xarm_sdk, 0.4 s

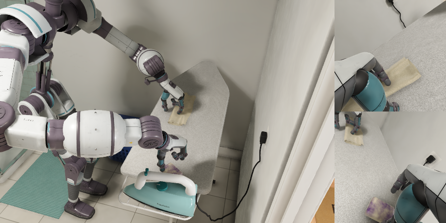R 728 -341 952, 1 0 -100, 60 80 0, 51, tips 21 9 153, 22 106 155, 9 55 92. L 620 60 901, -5 0 -100, -100 0 5, 28, tips 22 -25 153, 22 -92 154, 9 -54 92. Camera 911 -1093 1755, -22 78 -59, 96 28 1
right.set_servo_cartesian([728.3, -341.4, 952.2, 179.9, 0.4, 143.2])
right.set_gripper_position(364)
right.move_thumb(21.1, 9.1, 153.1)
right.move_index(21.7, 106.3, 155.0)
right.move_middle(8.9, 54.8, 92.3)
left.set_servo_cartesian([620.2, 60.4, 901.3, 177.3, -0.3, -90.3])
left.set_gripper_position(199)
left.move_thumb(21.6, -24.8, 153.1)
left.move_index(21.7, -92.2, 154.3)
left.move_middle(8.8, -54.0, 92.5)

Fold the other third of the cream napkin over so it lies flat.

right.set_servo_cartesian([728.4, -341.4, 950.0, 179.9, 0.4, 143.2])
right.set_gripper_position(351)
right.move_thumb(21.1, 12.1, 153.1)
right.move_index(21.7, 106.5, 155.0)
right.move_middle(8.9, 54.9, 92.5)
left.set_servo_cartesian([619.5, 60.5, 900.3, 177.0, -0.2, -90.2])
left.set_gripper_position(193)
left.move_thumb(21.3, -24.0, 153.6)
left.move_index(21.7, -89.3, 155.3)
left.move_middle(8.0, -54.0, 93.4)
